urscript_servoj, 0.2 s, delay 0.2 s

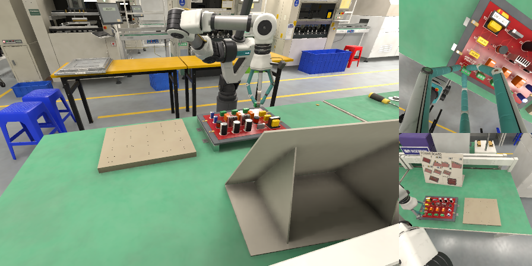R joints 147 42 -111 104 119 -85 149, 656 -177 56, 0 8 -100, -4 -100 -8, 15, tips 0 -19 199, 11 2 199, -11 3 200. Torso joints 113. Base. Camera 1342 -657 398, -81 26 -53, 30 95 0
servoj([2.5638, 0.7395, -1.9370, 1.8151, 2.0737, -1.4870, 2.5924])
rq_move(233)
set_thumb([0.000, -0.019, 0.199])
set_index([0.011, 0.002, 0.199])
set_middle([-0.011, 0.003, 0.200])
set_torso([0.113])
set_base([0.000, 0.000, 0.0000])

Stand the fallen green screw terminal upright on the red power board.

servoj([2.5541, 0.7516, -1.9403, 1.8331, 2.0594, -1.4669, 2.5971])
rq_move(254)
set_thumb([0.000, -0.020, 0.200])
set_index([-0.002, 0.001, 0.195])
set_middle([0.002, 0.001, 0.196])
set_base([0.000, 0.000, 0.0001])
